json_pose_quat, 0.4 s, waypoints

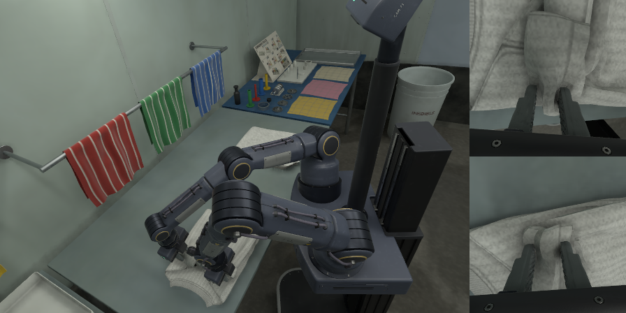R 579 65 859, -10 -22 -97, -42 -88 24, 28. L 407 147 860, -10 -22 -97, -41 -88 24, 24. Base. Camera 249 660 1772, 12 -78 -61, -99 -6 -11
{"right": {"position": [0.579, 0.065, 0.859], "rotation": [0.118, 0.968, -0.219, -0.025], "gripper": 0.028}, "left": {"position": [0.407, 0.147, 0.860], "rotation": [0.118, 0.969, -0.216, -0.027], "gripper": 0.024}, "base": [0.000, 0.000, 0.000]}

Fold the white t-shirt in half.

{"right": {"position": [0.583, 0.074, 0.856], "rotation": [0.046, 0.975, -0.216, -0.012]}, "left": {"position": [0.413, 0.156, 0.855], "rotation": [0.044, 0.974, -0.222, -0.010]}}
